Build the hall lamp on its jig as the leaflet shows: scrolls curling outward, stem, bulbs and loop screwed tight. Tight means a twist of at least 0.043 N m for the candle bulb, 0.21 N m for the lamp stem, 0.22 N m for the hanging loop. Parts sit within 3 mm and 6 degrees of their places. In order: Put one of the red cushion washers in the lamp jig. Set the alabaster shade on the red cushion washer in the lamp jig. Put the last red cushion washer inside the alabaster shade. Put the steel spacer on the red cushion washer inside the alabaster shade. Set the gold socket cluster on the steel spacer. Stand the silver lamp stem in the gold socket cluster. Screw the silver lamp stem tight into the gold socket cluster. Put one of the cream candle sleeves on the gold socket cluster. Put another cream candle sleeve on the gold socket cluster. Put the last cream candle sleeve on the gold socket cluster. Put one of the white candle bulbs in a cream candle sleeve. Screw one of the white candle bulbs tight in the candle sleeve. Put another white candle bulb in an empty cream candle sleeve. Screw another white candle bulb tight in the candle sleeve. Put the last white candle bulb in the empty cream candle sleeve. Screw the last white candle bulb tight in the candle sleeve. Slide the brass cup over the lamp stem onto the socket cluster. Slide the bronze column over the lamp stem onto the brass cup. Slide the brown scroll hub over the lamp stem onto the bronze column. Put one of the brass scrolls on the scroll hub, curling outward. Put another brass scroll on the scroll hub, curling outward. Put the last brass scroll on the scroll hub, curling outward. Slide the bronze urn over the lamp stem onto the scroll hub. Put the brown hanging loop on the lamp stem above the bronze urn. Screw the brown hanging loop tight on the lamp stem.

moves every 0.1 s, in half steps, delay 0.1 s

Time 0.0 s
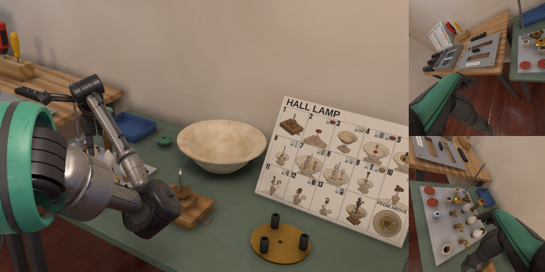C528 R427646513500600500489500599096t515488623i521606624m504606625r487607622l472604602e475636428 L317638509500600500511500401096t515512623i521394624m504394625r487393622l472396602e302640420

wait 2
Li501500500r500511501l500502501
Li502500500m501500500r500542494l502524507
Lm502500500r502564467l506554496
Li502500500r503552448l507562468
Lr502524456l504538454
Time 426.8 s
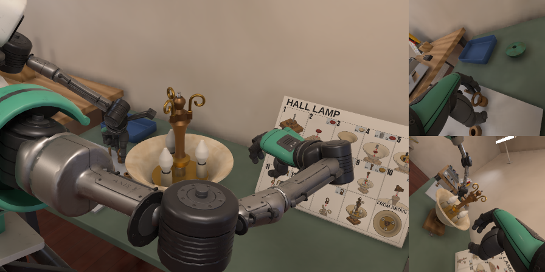C528 R534626454490581557438450560028t515525624i524568625m506569625r490540566l479539560e499588356 L435685562500600500531500405047t515486624i524424625m506423625r490460566l478461560e369593543

L501516502m501500500r500500501
Lm500499500r500500501l500500501
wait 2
Lt500496500i500504500m500504500
Lt500495500i500505500m500505500
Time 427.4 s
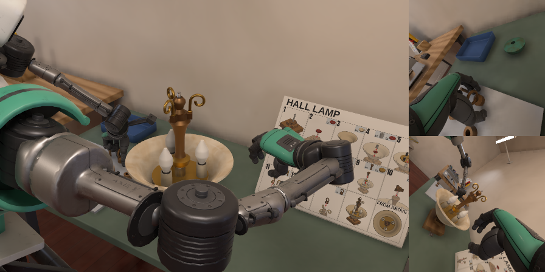C528 R534626453490581557438450560028t515525624i524568625m506569625r490540566l479539560e499588356 L435688562500600500531500405044t515483624i524423625m506423625r490460566l478461560e370596543

L500498500t500495500i500505500m500505500
Lt500496500i500505500m500505500
Lt500496500i500505500m500505500
Lt500496500i500505500m500505500
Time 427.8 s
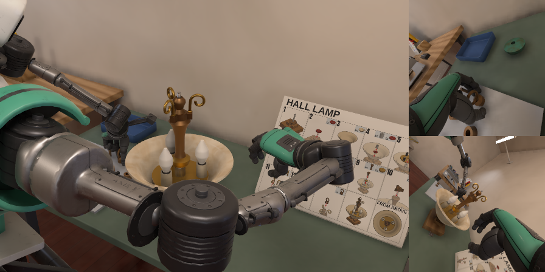C528 R534626453490581557438450560028t515525624i524568625m506569625r490540566l479539560e499588356 L435688562500600500531500405034t515478624i524429625m506429625r490460566l478461560e370596543

Lt500496500i500505500m500505500
Lt500496500i500505500m500505500
Lt500495500i500505500m500505500
Lt499500500i500506500m501500500
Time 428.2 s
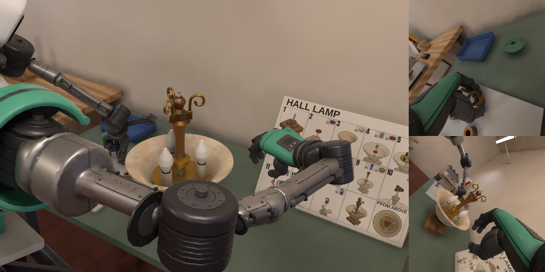C528 R534626454490581557438450560028t515525624i524568625m506569625r490540566l479539560e499588356 L435688562500600500531500405023t515473625i524435626m506435625r490460566l478461560e370596543

Lt500498499i500501499m500501499
Lt501491498i499503499m500504498r500500498l501500499
L500492497t502485496i499504498m499507497r500500497l501500497
L502476496e498484501
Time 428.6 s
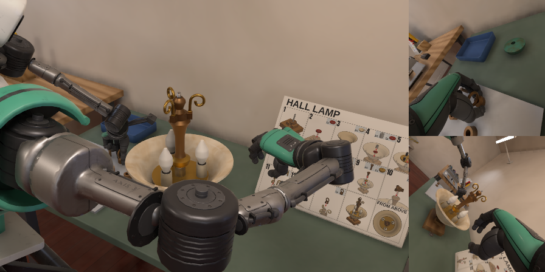C528 R534626454490581557438450560028t515525624i524568625m506569625r490540566l479539560e499588356 L435688562500600500531500405021t515473624i524437625m506436625r490460566l479461560e370596543

L505454493t501488497i499506498r500500497l501500497e497474503
L516430485m500507498r500500497l501500497e500468503
L529414472500498500500e507464502
L538402461t501487497i499507498r500500497l500500498e517462499
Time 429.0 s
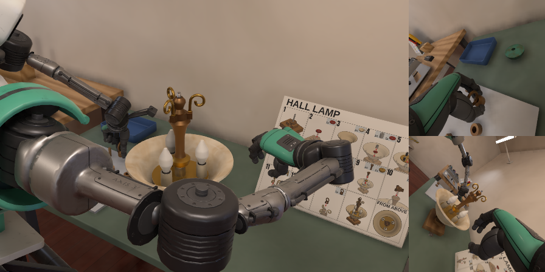C528 R534626454490581557438450560028t515525624i524568625m506569625r490540566l479539560e499588356 L437679560501600500531500405019t515471624i524437625m506436625r490460562l479461556e370591543

L545398453t501485496i498508498m500508497l500500498e527460496
L547398447t501483495m500509497r500499497l500500498e536460491
L546400442498498501500r500499497l500499498e535462489
L544396443i499508497e540460486
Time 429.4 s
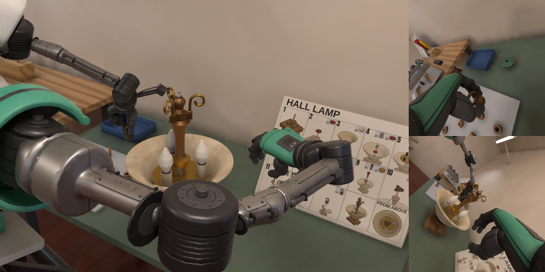C528 R534626454490581557438450560028t515525624i524568625m506569625r490540566l479539560e499588356 L446658551501600500532500405019t515471624i524438625m506436625r490460559l479461553e375583542

L543398445500498500500r500499498l500499499e540458483
L542396448500498500500e545436473
Re500500500 L542398448e547406459
L541400446498498501500r499499499l500499499e547402449
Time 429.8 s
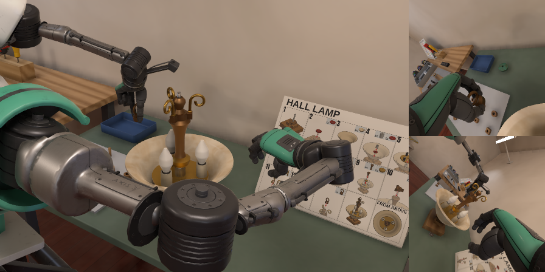C528 R534626454490581557438450560028t515525624i524568625m506569625r490540566l479539560e499588356 L455636539501600500534500406019t515471624i524438625m506436626r490459557l479459552e383572538

L543400442e545404438
L545404441500498500500e544414431
L546406439500496500500e544442436
L545412435e546466442
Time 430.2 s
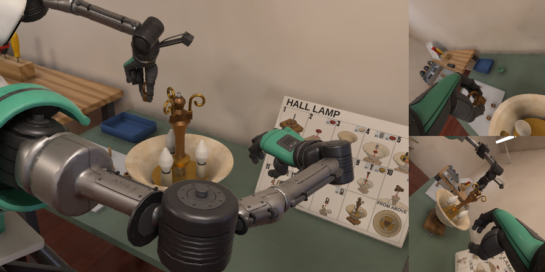C528 R534626454490581557438450560028t515525624i524568625m506569625r490540566l479539560e499588356 L464615527500600500535500406019t515471624i524438625m506436625r490458556l478458551e393552526

L539428440500498500500e539478450
L522460467
L505488491
L498500501
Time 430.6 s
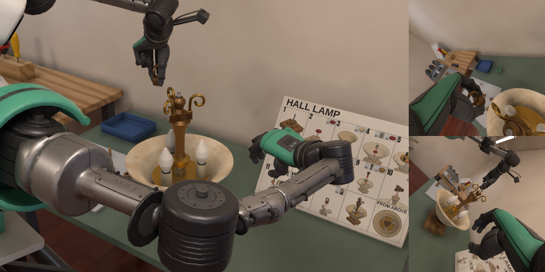C528 R534626453490581557438450560028t515525624i524568625m506569625r490540566l479539560e499588356 L472600515500600500537500407019t515471624i524438625m506436625r490458556l478458551e400546516

hold
hold
hold
Le497480484
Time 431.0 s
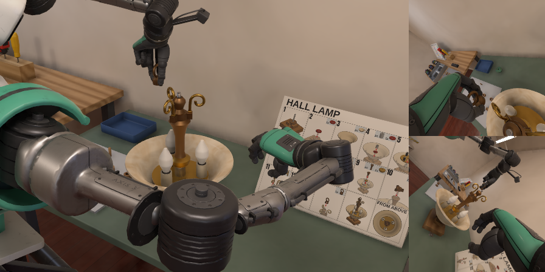C528 R534626454490581557438450560028t515525624i524568625m506569625r490540566l479539560e499588356 L472600516500600500537500407019t515471624i524438625m506436625r490458556l478458551e400546516

Le493452459
Le493440441
Le496442431
Le499450426
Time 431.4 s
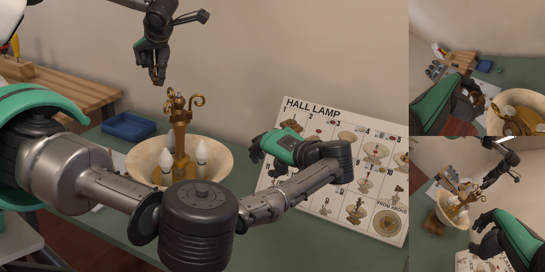C528 R534626454490581557438450560028t515525624i524568625m506569625r490540566l479539560e499588356 L472601516500600500537500407019t515471624i524438625m506436625r490458556l478458551e399538509

Le500456420
L500498500e504466417
Le508474414
Le509484413
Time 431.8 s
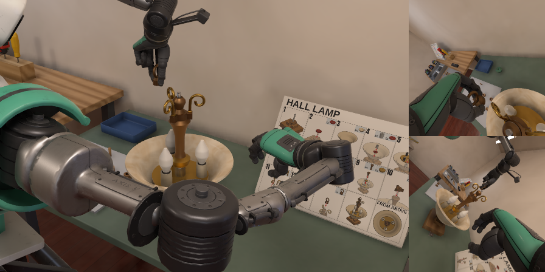C528 R534626454490581557438450560028t515525624i524568625m506569625r490540566l479539560e499588356 L472601516500600500537500407019t515471624i524438625m506436625r490458556l478458551e399529492

Le507492432
hold
L498498501
hold
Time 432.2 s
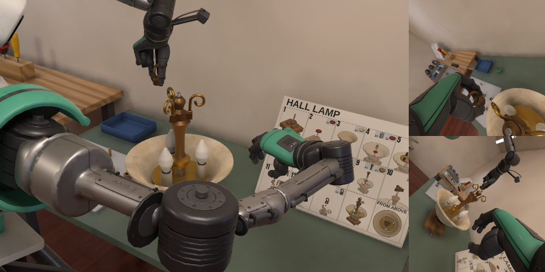C528 R534626453490581557438450560028t515525624i524568625m506569625r490540566l479539560e499588356 L472600515501600500537500407019t515471624i524438625m506436626r490458556l478458551e400527479

hold
hold
L532472466e519516510
L563448438500498500500e539536523
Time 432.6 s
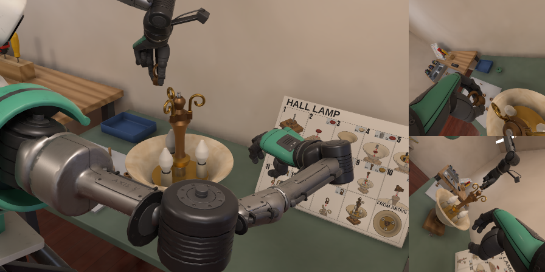C528 R534626454490581557438450560028t515525624i524568625m506569625r490540566l479539560e499588356 L472600516500600500537500407019t515471624i524438625m506436626r490458556l478458551e400527479

L567464433500496500500e551546518
L553496442500496500500e550548511
L534520462e536540512
L516528485e521528516
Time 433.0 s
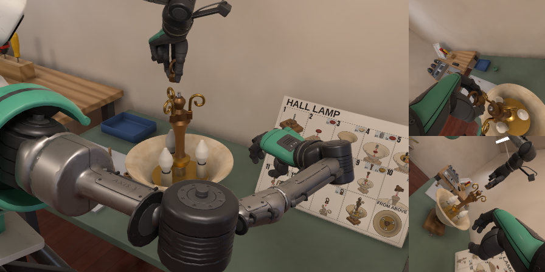C528 R535626453490581557438450560028t515525624i524568625m506569625r490540566l479539560e499588356 L485594503500600501539500408019t515471624i524438625m506436626r490458556l478458551e409535482

L503520497t502483495m499509496r500499500
hold
hold
hold
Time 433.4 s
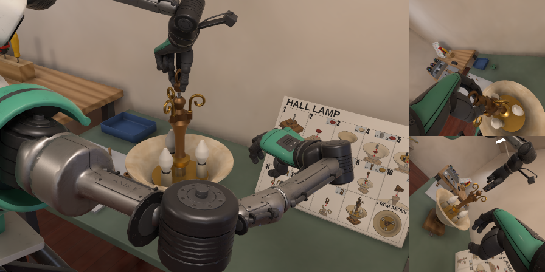C528 R534626454490581557438450560028t515525624i524568625m506569625r490540566l479539560e499588356 L486598501500600500539500408019t515471624i524438625m506437625r490457556l478458551e412539484

L500500500498500501500
L498504501498500504500
L498508501498500504500e508510509
L497508500498500504500e506510513
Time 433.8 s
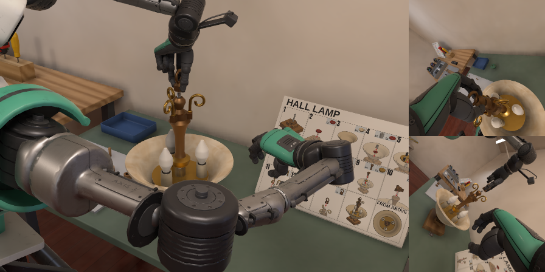C528 R534626453490581557438450560028t515525624i524568625m506569625r490540566l479539560e499588356 L486599501499600500539500408019t516471624i524438625m505437625r490457556l478458551e412539484

L497510500e503508513
L497510500e503506510
L497510500e502504509
L499512498e502506509
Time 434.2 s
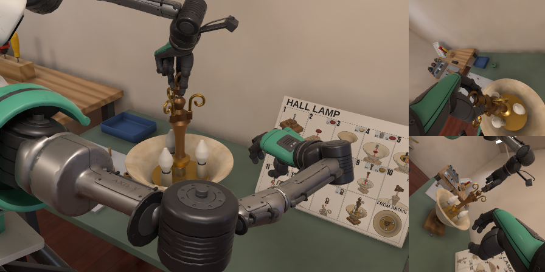C528 R534626453490581557438450560028t515525624i524568625m506569625r490540566l479539560e499588356 L486601501497600499539500408019t516471624i524438625m505437625r490457556l478458551e413541487

L500498500e500500497
Le498496494
hold
hold
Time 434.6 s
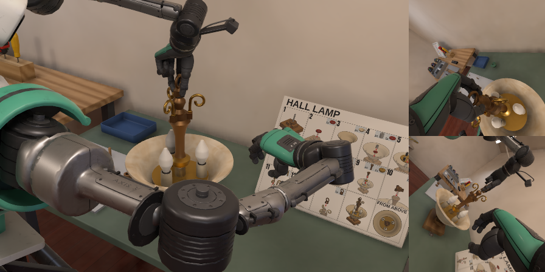C528 R534626454490581557438450560028t515525624i524568625m506569625r490540566l479539560e499588356 L486602501497600499539500408019t516471624i524438625m505437625r490457556l478458551e413541487

L499492498
hold
hold
L500496500
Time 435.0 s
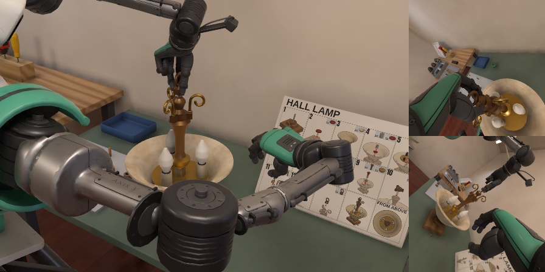C528 R534626453490581557438450560028t515525624i524568625m506569625r490540566l479539560e499588356 L486600501497600499539500408019t516471624i524438625m505437625r490457556l478458551e413541487

L500492500t500484495i498508498e499502506
L498490501e499502508
hold
hold
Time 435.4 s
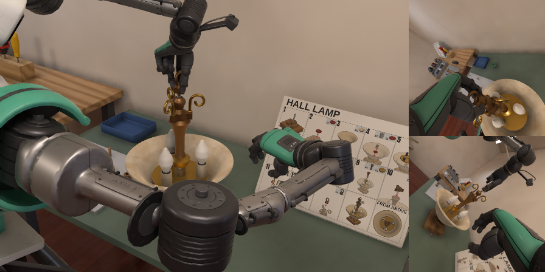C528 R534626453490581557438450560028t515525624i524568625m506569625r490540566l479539560e499588356 L486599501497600499539500408019t516471624i524437625m505437625r490457556l478458551e413541488

hold
L500500500502500499500
L500500497503500497500
L500502497505500496500e498500507
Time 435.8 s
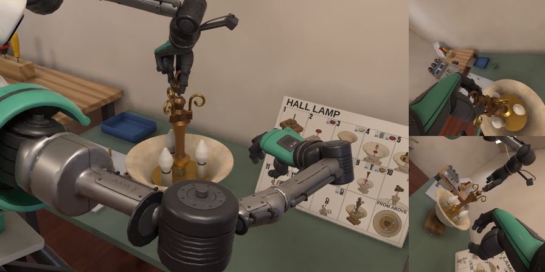C528 R534626453490581557438450560028t515525624i524568625m506569625r490540566l479539560e499588356 L486599501498600499539500408019t516471624i524438625m505437625r490457556l478458551e413541488

L500506497t499484495e500506513
L500508500e499506511
L498512501e500506510
L500512500e499506508
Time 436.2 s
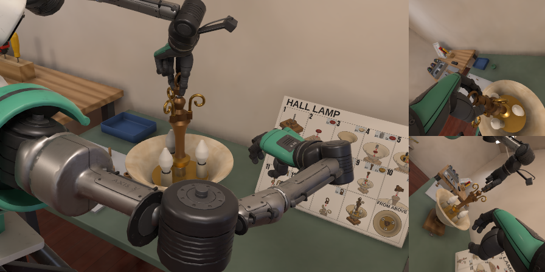C528 R534626454490581557438450560028t515525624i524568625m506569625r490540566l479539560e499588356 L486601501499600501539501408019t514471624i524438625m505436625r490457556l478458551e413542490

L499512498e502508509
L499498498
hold
hold
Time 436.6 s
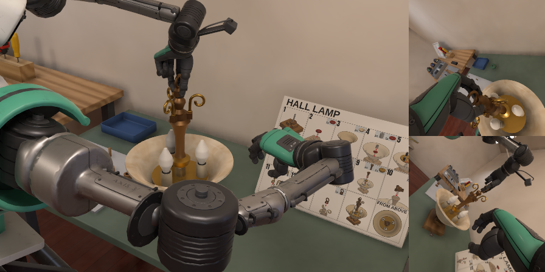C528 R534626454490581557438450560028t515525624i524568625m506569625r490540566l479539560e499588356 L486602501499600501539501408019t514471624i524438625m505436625r490457556l478458551e413543491

hold
hold
hold
hold
hold
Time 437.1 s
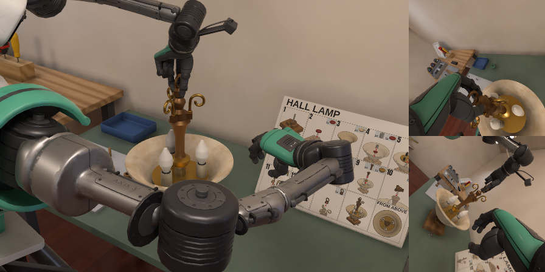C528 R534626454490581557438450560028t515525624i524568625m506569625r490540566l479539560e499588356 L486602501499600501539501408019t514471624i524438625m505436625r490457556l478458551e413543491

L499500498500518500500e488492517
L499500498500542500500e474492547
L499500498499576498500e457502589
L497500500499602498500e439508609
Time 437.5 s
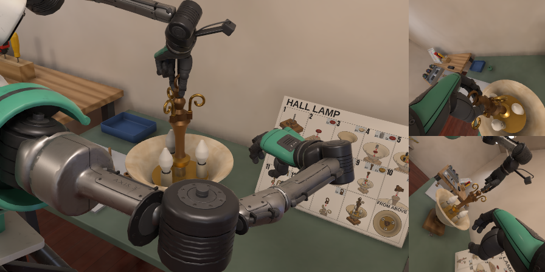C528 R534626453490581558438450560028t515525624i524568625m506569625r490540566l479539560e499588356 L486602501499600501525502403019t515471624i524437625m505436625r490457556l478458551e411542496

L498500501499614498500
L497500500500616500500
L497500500500618500500e420520585
L497500500499616498500
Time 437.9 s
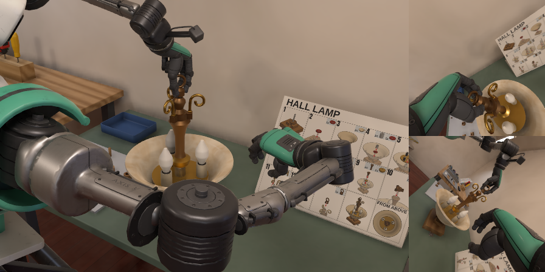C528 R534626453490581557438450560028t515525624i524568625m506569625r490540566l479539560e499588356 L486602501500600501449501414019t515471624i523438625m505437625r490457556l478458551e397544517

L497500500499612498500e436546570
L498500501499610498500
L498500501499606498500
L498500501499602498500
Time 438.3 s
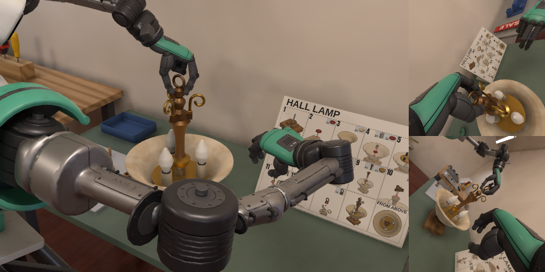C528 R534626454490581557438450560028t515525624i524568625m506569625r490540566l479539560e499588356 L486602500500600500402500480019t515471624i523438625m505437625r490457556l478458551e384553531

L500500503499602498500
L500500503500604500500
L501500504500608500500
L503500503498612501500
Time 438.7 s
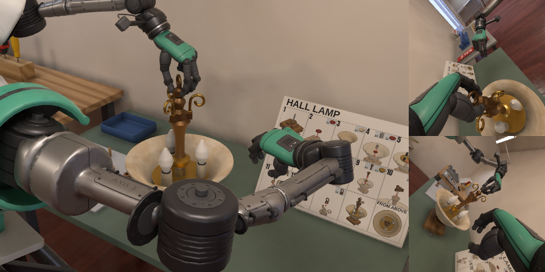C528 R534626453490581557438450560028t515525624i524568625m506569625r490540566l479539560e499588356 L486602501501600500415500553019t515471624i524438625m505437625r490457556l478458551e386568536

L503500503498614501500e594524444
L504500502498614501500
L503502500498606501500
L502502499498582501500t498484495i499510497m501508497e582476408
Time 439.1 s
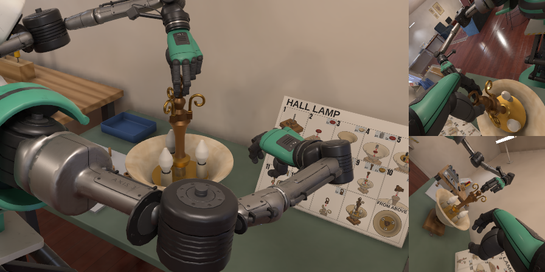C528 R534626453490581557437450560028t515525624i524568625m506569625r490540566l479539560e499588356 L486602501501600499481501598019t516471624i524437626m505437625r490457556l478458551e405574526

L502500499501552502500
L503500500503526500500
hold
hold
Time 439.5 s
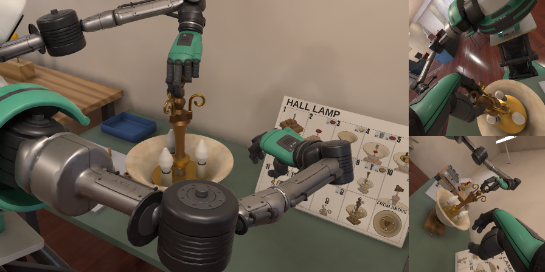C528 R534626454490581557438450560028t515525624i524568625m506569625r490540566l479539560e499588356 L486602501500600498524502597019t516471624i525438625m507437625r490457556l478458551e416571511

hold
hold
L502500499
hold
hold
